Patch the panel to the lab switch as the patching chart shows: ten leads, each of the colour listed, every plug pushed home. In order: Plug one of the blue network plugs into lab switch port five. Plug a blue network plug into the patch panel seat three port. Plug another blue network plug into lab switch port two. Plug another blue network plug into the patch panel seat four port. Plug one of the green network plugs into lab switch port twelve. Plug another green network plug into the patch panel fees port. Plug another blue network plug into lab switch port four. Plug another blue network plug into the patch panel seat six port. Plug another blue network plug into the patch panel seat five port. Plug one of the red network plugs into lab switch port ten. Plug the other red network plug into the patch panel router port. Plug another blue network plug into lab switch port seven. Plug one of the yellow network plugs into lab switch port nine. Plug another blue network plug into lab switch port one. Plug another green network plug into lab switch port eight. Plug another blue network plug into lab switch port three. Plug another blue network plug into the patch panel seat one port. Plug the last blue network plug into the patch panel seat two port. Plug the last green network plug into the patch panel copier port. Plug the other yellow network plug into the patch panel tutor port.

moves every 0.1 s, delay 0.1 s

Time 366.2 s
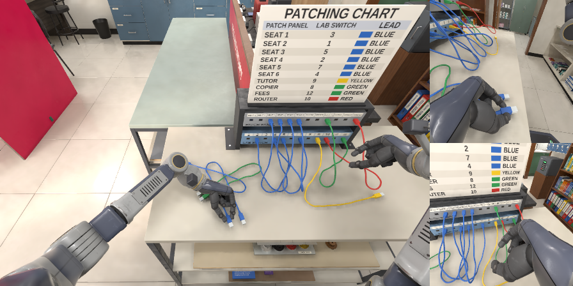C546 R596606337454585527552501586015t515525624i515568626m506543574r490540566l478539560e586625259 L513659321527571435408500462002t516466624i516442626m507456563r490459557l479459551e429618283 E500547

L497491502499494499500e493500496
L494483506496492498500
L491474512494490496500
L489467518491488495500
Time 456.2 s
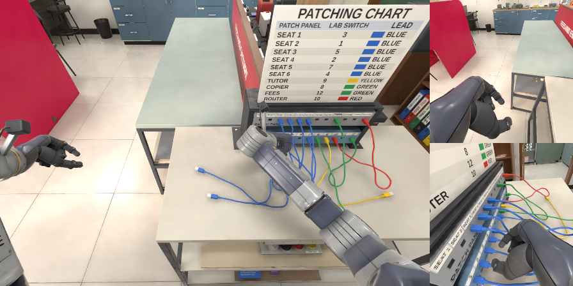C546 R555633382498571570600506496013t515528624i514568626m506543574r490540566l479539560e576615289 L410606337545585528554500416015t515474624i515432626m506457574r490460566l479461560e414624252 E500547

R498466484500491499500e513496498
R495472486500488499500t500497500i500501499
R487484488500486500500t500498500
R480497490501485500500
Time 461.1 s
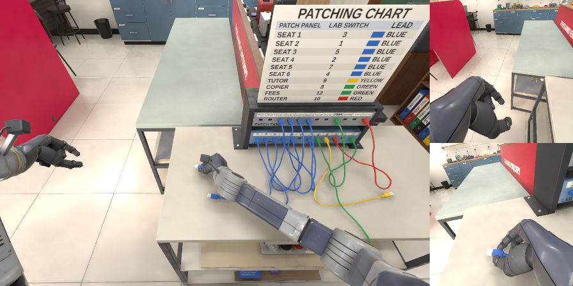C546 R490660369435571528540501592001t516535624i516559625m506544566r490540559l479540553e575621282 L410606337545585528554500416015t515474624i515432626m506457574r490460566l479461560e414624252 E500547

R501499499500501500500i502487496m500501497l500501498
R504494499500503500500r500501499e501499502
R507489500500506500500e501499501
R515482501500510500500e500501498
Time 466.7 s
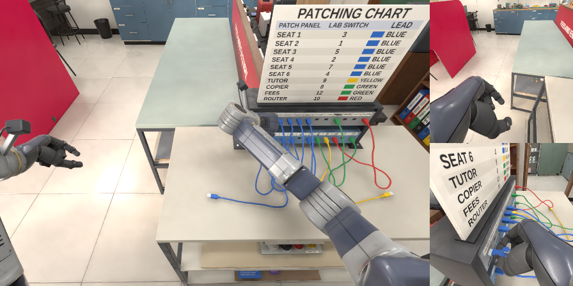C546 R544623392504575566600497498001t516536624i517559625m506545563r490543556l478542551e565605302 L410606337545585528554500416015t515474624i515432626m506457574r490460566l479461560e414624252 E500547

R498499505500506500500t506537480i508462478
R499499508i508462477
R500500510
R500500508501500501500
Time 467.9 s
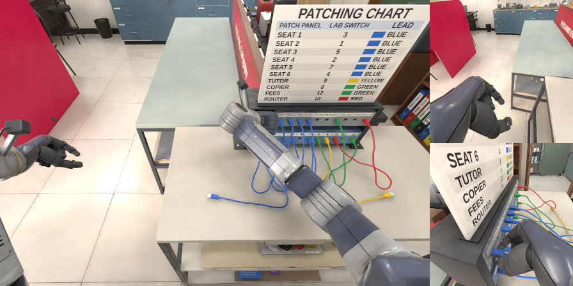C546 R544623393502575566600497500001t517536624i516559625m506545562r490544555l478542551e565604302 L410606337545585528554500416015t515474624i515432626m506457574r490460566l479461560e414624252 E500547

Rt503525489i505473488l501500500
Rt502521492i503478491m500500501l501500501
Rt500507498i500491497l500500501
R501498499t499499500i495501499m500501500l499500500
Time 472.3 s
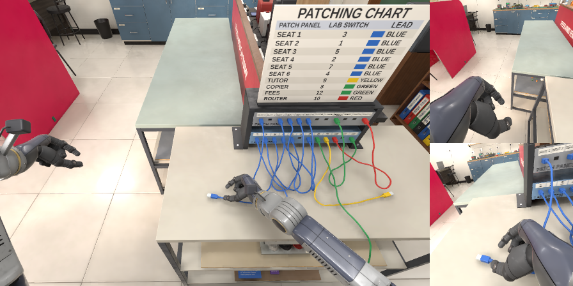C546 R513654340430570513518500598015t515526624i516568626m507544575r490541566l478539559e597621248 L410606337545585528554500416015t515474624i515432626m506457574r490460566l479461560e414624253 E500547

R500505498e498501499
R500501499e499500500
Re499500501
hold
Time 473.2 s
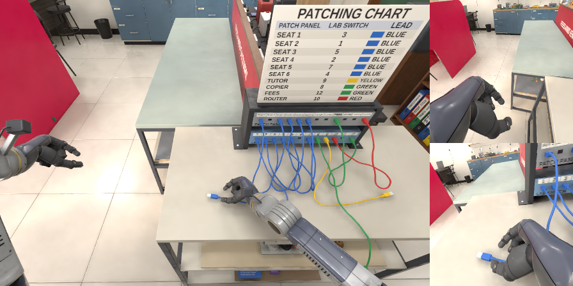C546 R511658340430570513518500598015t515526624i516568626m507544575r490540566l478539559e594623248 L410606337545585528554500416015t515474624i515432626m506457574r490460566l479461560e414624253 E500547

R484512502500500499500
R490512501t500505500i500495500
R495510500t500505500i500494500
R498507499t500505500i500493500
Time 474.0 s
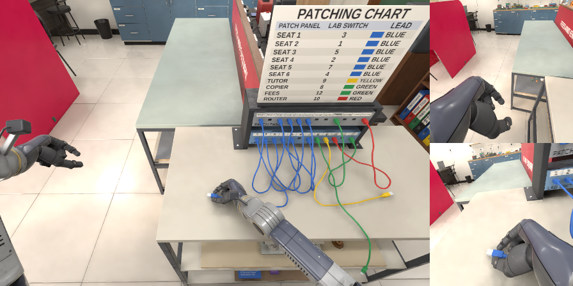C546 R503664342430570514518499598004t516532625i516560627m507544575r490541566l478539559e585628249 L410606337545585528554500416015t515474624i515432626m506457574r490460566l479461560e414624253 E500547

Rt499511496i502485495m500500498r500500499l501500499
Rt500521491i504476489m500500497r500500497l501500498
R500503498t501530486i506470483m500500497l501500497
R500501498i506471484m500500497r500500497
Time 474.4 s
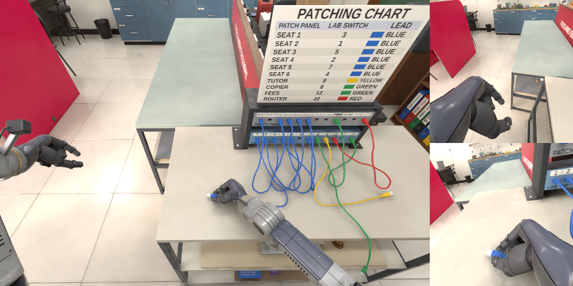C546 R504664342430570514518499598002t517533625i516556627m507544573r490540565l479539558e585628249 L410606337545585528554500416015t515474624i515432626m506457574r490460566l479461560e414624253 E500547

R500497498t502530487i506468484m500500497r500500497l501500497
R500493498m500500497r500500497
R501489498t502526490i505471487m500500497r500500497l500501498
R501489498t502518494i504479492m500500497r500500497l500500498
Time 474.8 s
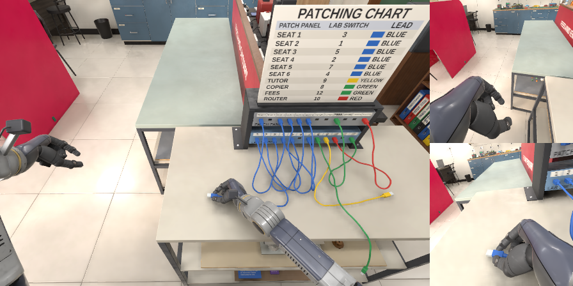C546 R503662341431571513518500598001t515534624i516557626m507544569r490540561l479539555e585628249 L410606337545585528554500416015t515474624i515432626m506457574r490460566l479461560e414624253 E500547

R501493499t502515496i502483494m500500497l500500498
Rm500500497r500501497l500501498
Rt502516495m500500497
hold
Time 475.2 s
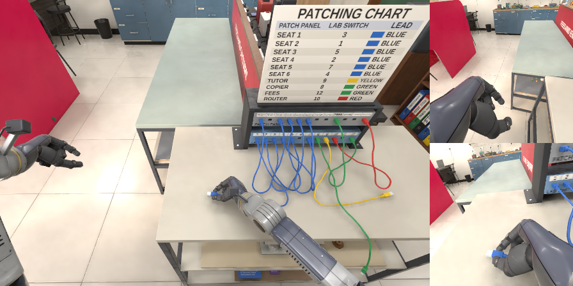C546 R503660341431571513518500598002t515533625i516557627m507544565r490540558l479540552e586627249 L410606337545585528554500416015t515474624i515432626m506457574r490460566l479461560e414624253 E500547

R501499499
R502495499500503500500m500501499r499501499l500501499
R504489500500506500500
R508480504499510500500
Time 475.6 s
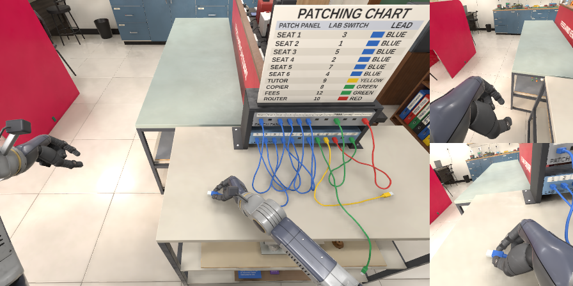C546 R504658341431571515521500598002t515534625i516557627m507545563r490541556l478541551e585628248 L410606337545585528554500416015t515474624i515432626m506457574r490460566l479461560e414624253 E500547

R513472508499514499500r500502499
R517469511500516499500
R518468512500517499500t502519493i503480492r500501500
R516474510499515499500t503522492i504477491e462508497
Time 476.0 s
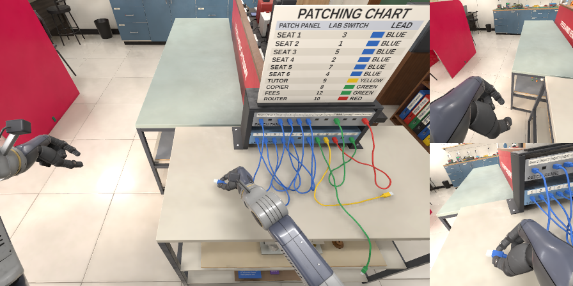C546 R510646346436572529541500591002t515534625i516557627m507545563r490543556l478541551e575631244 L410606337545585528554500416015t515474624i515432626m506457574r490460566l479461560e414624253 E500547

R514481507499513499500t503524491i505474489e491502510
R512483507499512499500t503522492i505476490
R516478510500513500500t502516495i503483494m500500499r500500499l500501500
R519472513500516500500t502518494i503481493
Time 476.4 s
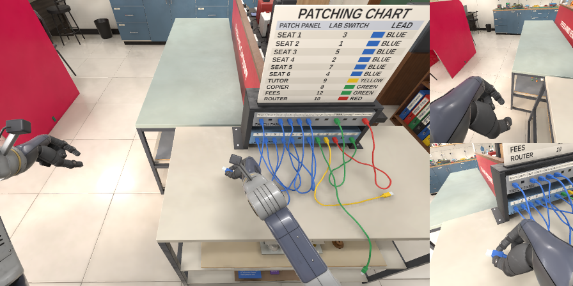C546 R516637351444573539559501581002t516534625i516557627m507545563r490543556l478541551e569633248 L410606337545585528554500416015t515474624i515432626m506457574r490460566l479461560e414624253 E500547

R521470514499518499500t502516495i503483494
R521469516499518499500t502518494i503481493
R521472516499518500500t503521492i504478491
R522476516499518500500t502517495i503482494
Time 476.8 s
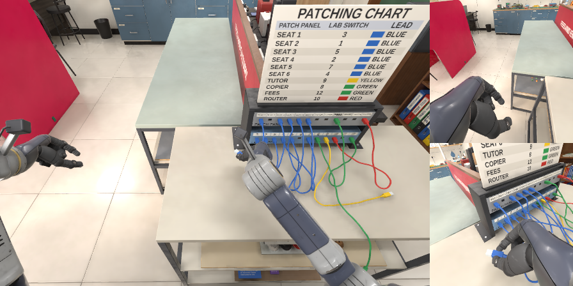C546 R526624358457574552578501562002t516534625i516557627m507545562r490543555l478542551e575628266 L410606337545585528554500416015t515474624i515432626m506457574r490460566l479461560e414624253 E500547

R524482517499518499500t502516495i503483494e502483534
R526487518499518499500e501484530
R527492519499518500500e499486524
R527496520499518500500m500500501
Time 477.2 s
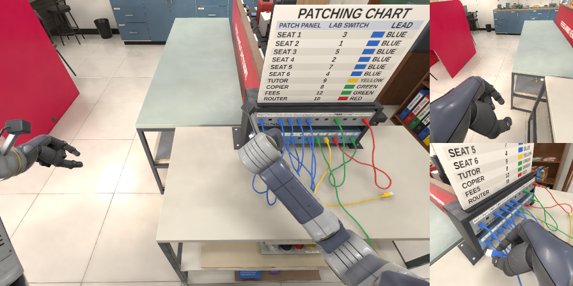C546 R537617367473575560592502539002t516534625i516557627m507545562r490543555l478542551e575621281 L410606337545585528554500416015t515474624i515432626m506457574r490460566l479461560e414624252 E500547

R527498520499518500500
R527499520499518500500
R525501521499516500500
R520504522499514500500
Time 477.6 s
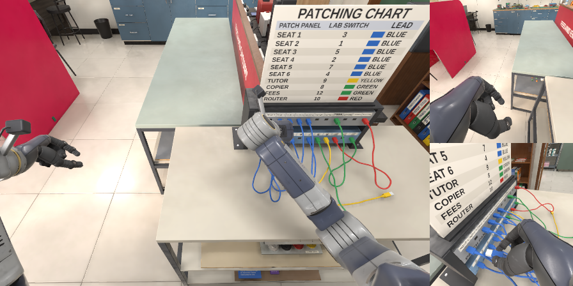C546 R549617376490576564599503512002t516534625i516557627m507545563r490543555l478542551e574616289 L410606337545585528554500416015t515474624i515432626m506457574r490460566l479461560e414624252 E500547

R513509521499511500500
R507512520500508500500t502520493i503480492
R503511516500505500500t503521492i504478491
R501507511t503520493i504480492
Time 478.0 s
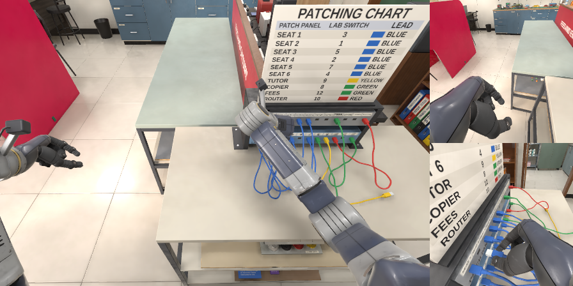C546 R554621386500577564600503497002t516534625i516557627m507545563r490543555l478542551e570611296 L410606337545585528554500416015t515474624i515432626m506457574r490460566l479461560e414624252 E500547

R500503505t502516495i503484494m500500499
hold
Ri499483494
Rt502516495
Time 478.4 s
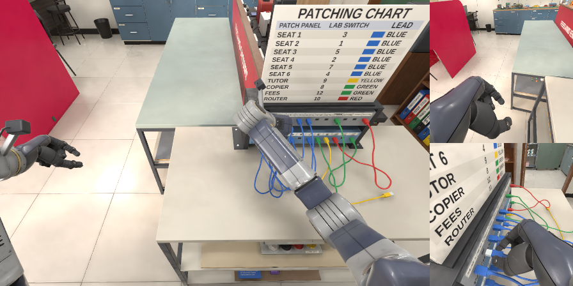C546 R554623388500577564600503496002t516534625i517557627m507545562r490543555l478542551e568610297 L410606337545585528554500416015t515474624i515432626m506457574r490460566l479461560e414624252 E500547

R501500499
hold
hold
R501499499
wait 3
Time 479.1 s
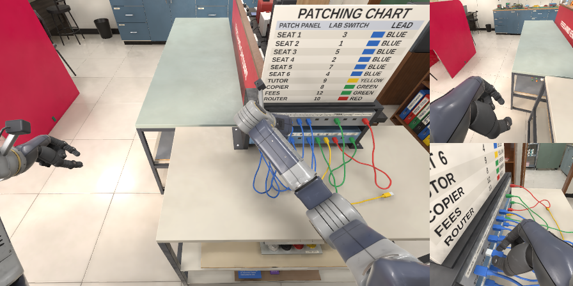C546 R554623388500577564600503496002t517534625i516557627m507545562r490543555l478542551e569610297 L410606337545585528554500416015t515474624i515432626m506457574r490460566l479461560e414624252 E500547

R499499500500500496500e501496504
R498499501500500493500
R499499502500500495500
R500499502
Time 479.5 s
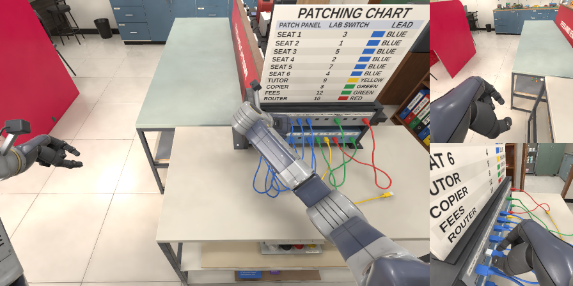C546 R553622389505577564600497496002t517534625i516557627m507545562r490543555l478542551e569608298 L410606337545585528554500416015t515474624i515432626m506457574r490460566l479461560e414624252 E500547

R500499501
hold
hold
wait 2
R501500502500500499500
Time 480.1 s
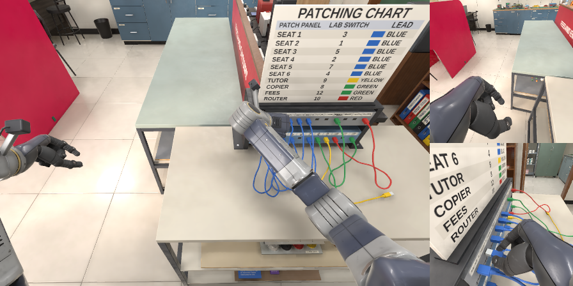C546 R553622390505577564600496496002t517534625i516557627m507545562r490543555l478542551e568608299 L410606337545585528554500416015t515474624i515432626m506457574r490460566l479461560e414624252 E500547

R501500504500500498500
R500499502
hold
hold
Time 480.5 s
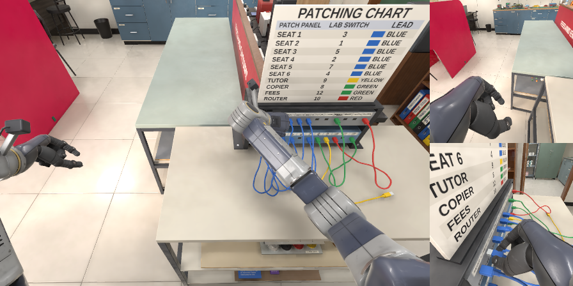C546 R553622391507577564600494496002t517534625i516557627m507545562r490543555l478542551e567607300 L410606337545585528554500416015t515474624i515432626m506457574r490460566l479461560e414624252 E500547

R501499500499499499500
R501498502497499499500
R500498503
R500499502500501500500t501517494i503481493m500500501
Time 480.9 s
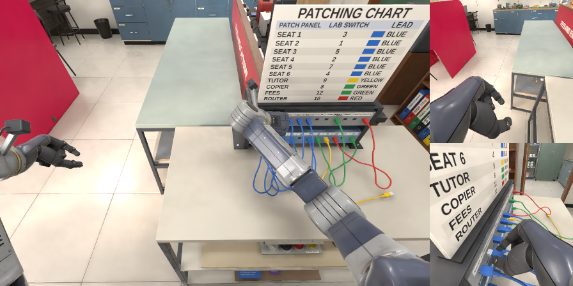C546 R553622391507578562600493497002t517534625i516557627m507545562r490543555l478542551e567606301 L410606337545585528554500416015t515474624i515432626m506457574r490460566l479461560e414624252 E500547

R500500501t502520493i504478491
R500500501500501500500t502523491i504476489
Rt503526490i505473488
Rt503528488i504470486
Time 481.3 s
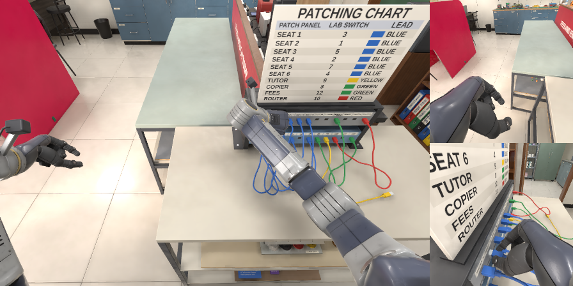C546 R553622392508578562600493496002t516534625i517557627m507545563r490543555l478542551e566605302 L410606337545585528554500416015t515474624i515432626m506457574r490460566l479461560e414624253 E500547

Rt503530487i504467484
R500499500t504534483i506463480r500500501
R499499502501503500500t505539479i508458475
R497500505501505500500t506540478i509458474
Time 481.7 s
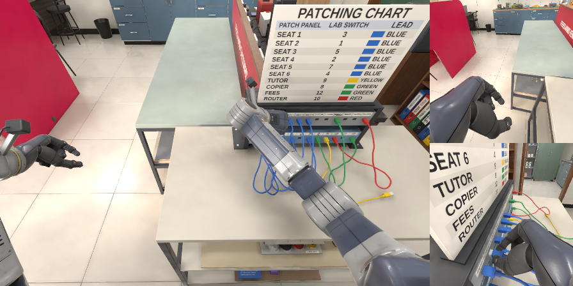C546 R553622392508578562600493496001t516535624i516557627m507545563r490543555l478542551e566605302 L410606337545585528554500416015t515474624i515432626m506457574r490460566l479461560e414624252 E500547

R497499508i509457473
R498499510500501500500
hold
R500499504t507537480i510454472
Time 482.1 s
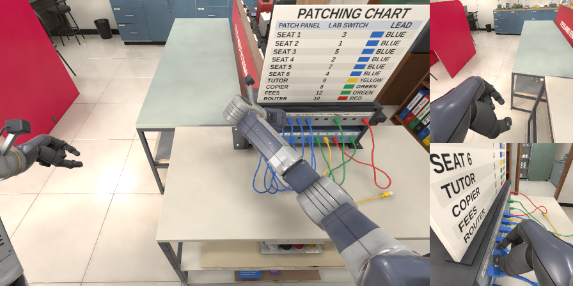C546 R552622395512578561599493490000t515538623i515559627m507545563r490543556l478542551e563602305 L410606337545585529554500416015t515474624i515432626m506457574r490460566l479461560e414624253 E500547

R502499499501496501500
R504499495501493501500
R503499495500494500500
Rt507534482i510456474m500500499r500500499
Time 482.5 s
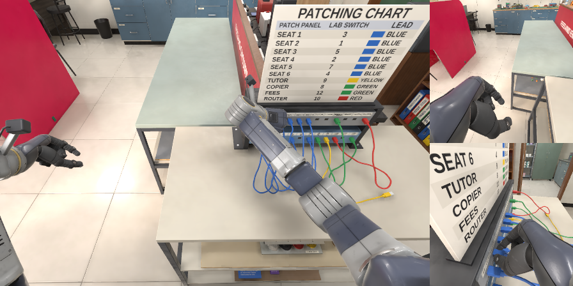C546 R553622394508578562600493495000t515538623i515559627m507545563r490543556l478542551e565604302 L410606337545585528554500416015t515474624i515432626m506457574r490460566l479461560e414624252 E500547

Rt505526488i508463481r500501499
Rt504524490i507465484
Rt504529487i508463481
Rt504534483i509460478
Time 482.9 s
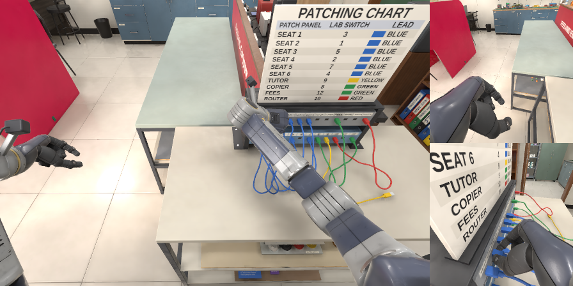C546 R553622393507578562600493497001t517536624i516558627m507545562r490544555l478542551e566605301 L410606337545585528554500416015t515474624i515432626m506457574r490460566l479461560e414624252 E500547

Rt505538480i510458475
Rt503531485i507465482 Lt500501501
Rt501511497i502487496 L504500499499502501500
Rt500499500i500501500 L510502499498505503500t500501500i500499500
Rt500497500i500502500 L517504499497509505500
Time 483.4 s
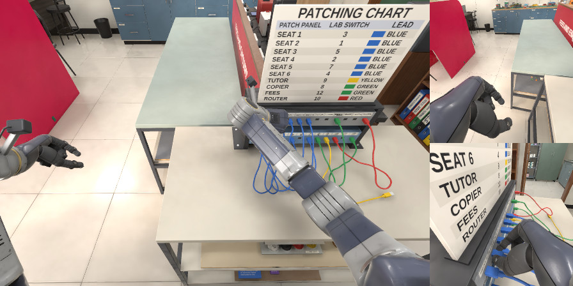C546 R553622393507578562600493497002t517535625i516558627m507545562r490544555l478542551e566605301 L411606337544586526552499415016t515475625i515432626m506457574r490460566l479461560e414623252 E500547

R501498498t500497500i500503500 L524505499496512506500t500501500i500498500
R501496496t500496499i499503499 L527507499494514507500t500501500
R501493494t499493500i499509498m500499505r500498504l501498503 L529508499494515508500
R500487489500499500500t499496500i500506499m500499504r500497506l501497504 L529508500495515508500
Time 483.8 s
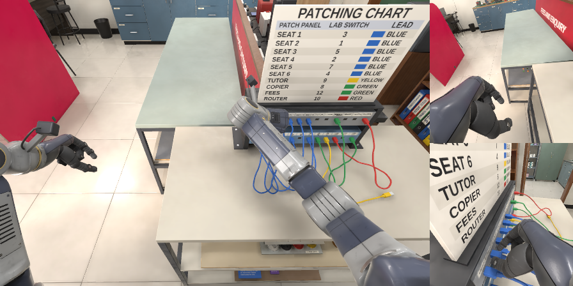C546 R553621392507578562600493497008t517531624i515562626m507545562r490544556l478542551e566605302 L421609336539591512535497407018t515476625i515430626m506457575r490460566l479461560e413622255 E500547

R500479483500498500500t499499500i500503499m499499507r500498507l500498504 L530508499495515508500
R502474477500495500500t499499500i500501500m499500503r500499505l501498503e514502495 L530508499496515509500
R506473474499492501500t499498500i500501500m500498505r500501503l501498503 L529507498497515509500
R513480473498489501500m500499504r500500502l501499503 L530506498497515509500e495493511
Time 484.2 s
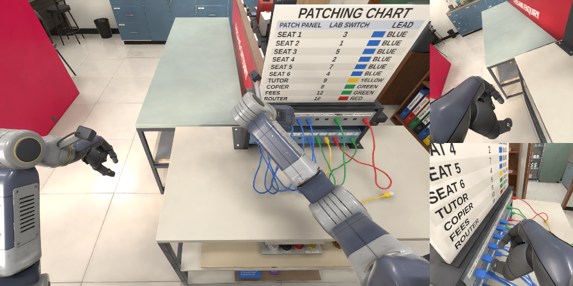C546 R553612385504578562600493503013t516527624i515567625m506544569r490541563l479539556e570606300 L434613336528596498514494401018t515476625i515430626m506457575r490460566l479461560e412621259 E500547

R519488472498486501500r500500502 L531507499498515509500e495492513
R524495472498484501500m500500502 L531508499499515510500
R527498472498482501500m500501502r500499501l500501501 L531508498499515510500
R528499471498482501500 L530508498500515509500
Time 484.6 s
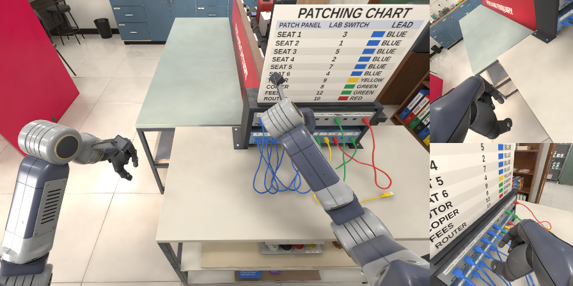C546 R561607373489580559597495525015t515526624i515568626m506542573r490541565l479538558e581612290 L446617335512599490492491401018t515476625i515430626m506457575r490460566l479461560e410618265 E500547

R528499470498483500500l500501501e519515459 L530508497501515509500
R527499471498482500500l500500501e516513460 L530508497502515510500
R527499472498482500500e511511462 L529509497502515510500
R528500472498482500500e507510464 L529509497502515509500
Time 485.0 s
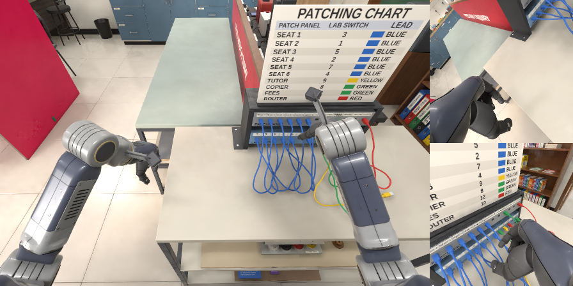C546 R573607360473582551586497551015t515526624i515568626m506543574r490540566l479539559e589619272 L458621335494599490471489405018t515476625i515430626m506457575r490460566l479461560e411616271 E500547

R528500472498482500500e506507467 L529509497503515509500
R528500473498482500500 L529509497504515509500
R527499473498483499500 L529508497505515508500
R526498473498483499500 L529509496505515508500
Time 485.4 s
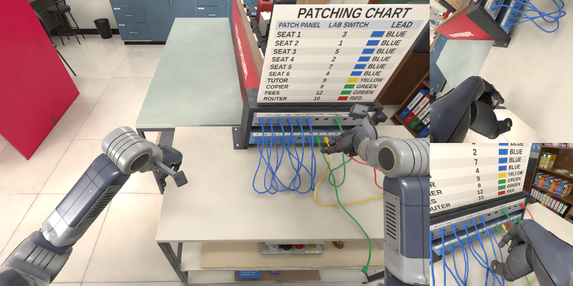C546 R585607348461583540570498572015t515526624i515568626m506543574r490540566l479539560e592623257 L471625334479598498451487413018t515476625i515430626m506457575r490460566l479461560e413615277 E500547

R523497475498484500500 L529510496505515508500
R517498482498488500500 L529510495506515507500e507495512
R511499489499493499500 L529510495507515506500
R505499494499496499500 L527509496508515506500
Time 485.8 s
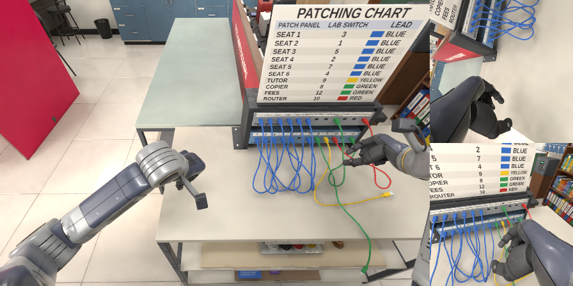C546 R594607339455584529554500584015t515526624i515568626m506543574r490540566l479539560e594622251 L483630333468594512434487426018t515476625i515430626m506457575r490460566l479461560e417613283 E500547

L526509496508515506500
R499499499500500500500 L525509497507514505500
L523509497507513504500
L518507497505510503500
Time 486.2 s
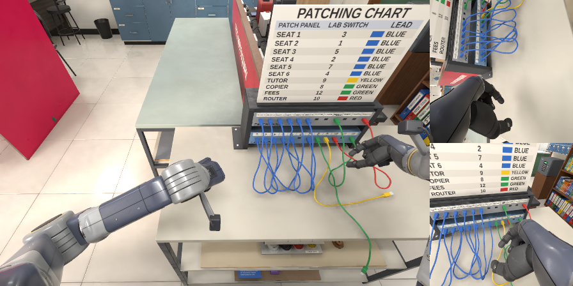C546 R595607338455585528552500585015t515526624i515568626m506543574r490540566l479539560e596622250 L495634333464589530421488440018t515476625i515430626m506457575r490460566l479461560e421612287 E500547

L512504496503506502500
L505501498502503501500
hold
hold
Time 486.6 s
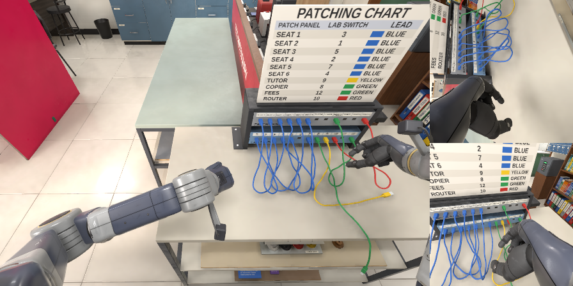C546 R595607338455585528552500585015t515526624i515568626m506543574r490540566l479539560e595622250 L500635333464586537416488447018t515476625i515430626m506457575r490460566l479461560e423612289 E500547

hold
hold
R498499498 L498499499
hold
R498499499
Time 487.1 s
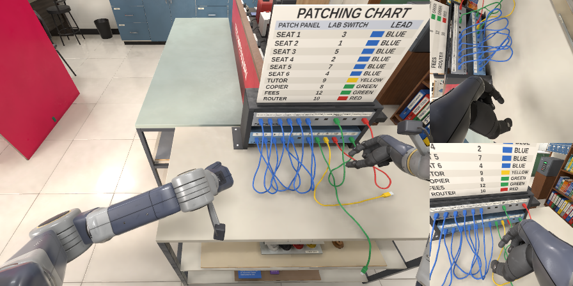C546 R594607338454585528552500585015t515526624i515568626m506543574r490540566l479539560e595622250 L499635333465586536416488447018t515476625i515430626m506457575r490460566l479461560e423612288 E500547

hold
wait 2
B499498500
B498494500
B496487500
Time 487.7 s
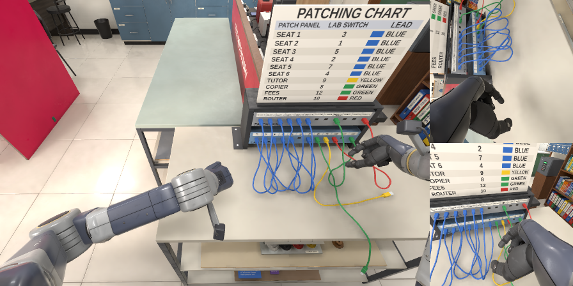C546 R594607338455585528552500585015t515526624i515568626m506543574r490540566l479539560e596622250 L499635333465586536416488447018t515476625i515430626m506457575r490460566l479461560e423612288 E500547

B493480500
L502499498 B491473500
B489467499
B487462499
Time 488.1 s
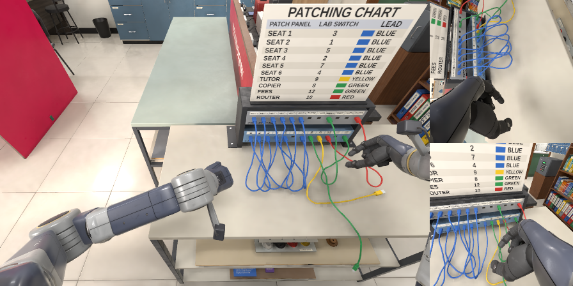C546 R594606338455585528552500585015t515526624i515568626m506543574r490540566l479539560e596622250 L499635333465586536416488447018t515476625i515430626m506457575r490460566l479461560e423612288 E500547

B484456500
B483451500
B482447499
B480443499
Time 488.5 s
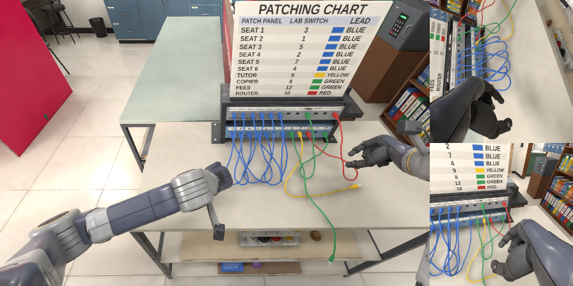C546 R594606338455585528552500585015t515526624i515568626m506543574r490540566l479539560e596622250 L499635333465586536416488447018t515476625i515430626m506457575r490460566l479461560e423612288 E500547

B479440499
B479437499
B478435499
B477434500
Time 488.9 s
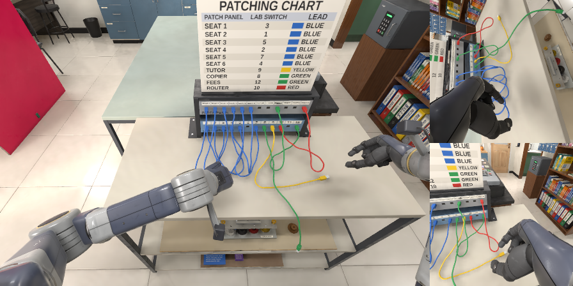C546 R594606338455585528552500585015t515526624i515568626m506543574r490540566l479539560e595622250 L499635333465586536416488447018t515476625i515430626m506457575r490460566l479461560e423612288 E500547

B477434499
B477434499
B478435499
B479437500
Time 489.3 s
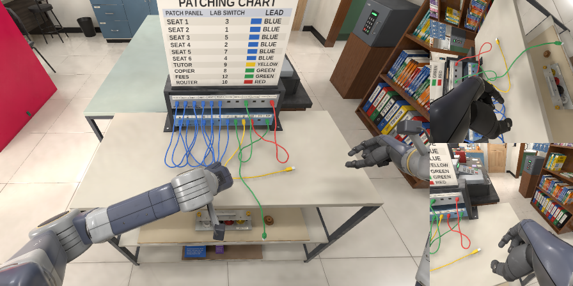C546 R594607338454585528552500585015t515526624i515568626m506543574r490540566l479539560e595622250 L499635333465586536416488447018t515476625i515430626m506457575r490460566l479461560e422612288 E500547

B479440499
B480443499
B481446499
B483450500
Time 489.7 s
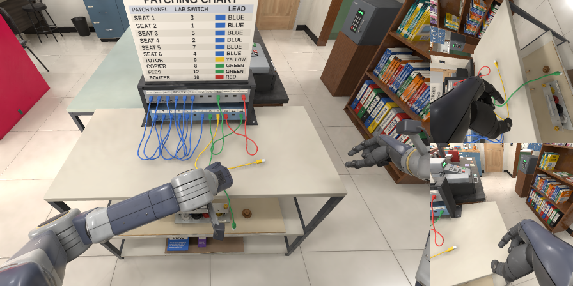C546 R594607338454585528552500585015t515526624i515568626m506543574r490540566l479539560e595622250 L499635333464586536416488446018t515476625i515430626m506457575r490460566l479461560e422612288 E500547

B485455500
B487461500
B488466499
B490472499
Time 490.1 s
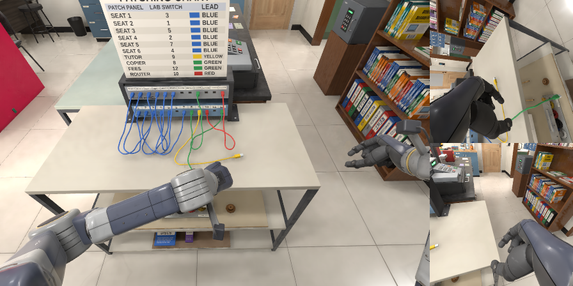C546 R594607338454585528552500585015t515526624i515568626m506543574r490540566l479539560e594622250 L498635333464586536416488447018t515476625i515430626m506457575r490460566l479461560e421612288 E500547

B493479500
B495486500
B497493500
hold
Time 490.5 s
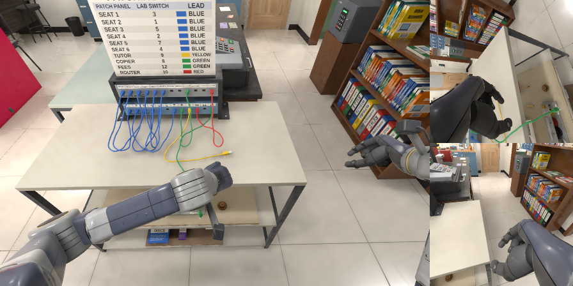C546 R594607338454585528552500585015t515526624i515568626m506543574r490540566l479539560e594622251 L498635333464586536416488447018t515476625i515430626m506457575r490460566l479461560e421612288 E500547

hold
hold
hold
hold
